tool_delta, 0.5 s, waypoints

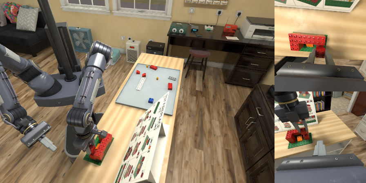R -371 637 340, 74 53 -41, -49 0 -87, 0. L -218 674 363, 0 100 0, -32 0 -95, 31. Base. Camera 765, 0 66 75, 100 0 0

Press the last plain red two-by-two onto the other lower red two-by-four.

R500500500500500500501 L501498510500500500470 B500500500
